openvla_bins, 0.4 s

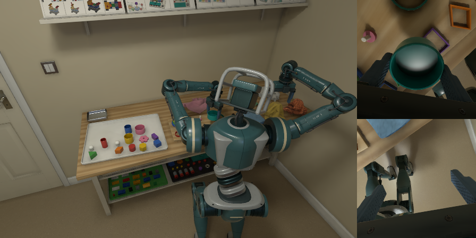R 590 -106 1191, 1 81 59, 100 -1 -1, 110. L 237 -32 1374, 1 81 58, 66 43 -61, 79. Base. Camera 909, -1 -81 -59

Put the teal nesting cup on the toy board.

128 128 128 128 128 128 255 153 99 173 128 128 128 172 128 128 128
